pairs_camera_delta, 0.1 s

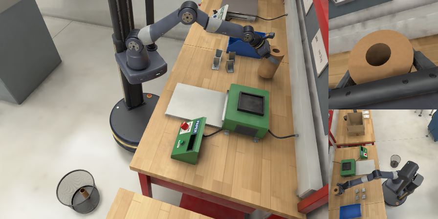R 632 -304 1257, 83 46 32, -18 76 -63, 97. Camera 1831, 1 -64 -77

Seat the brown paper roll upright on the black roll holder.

position x=+0 y=-14 z=-17 rotation rx=-0.1 ry=+0.3 rz=-0.2 grip=-10
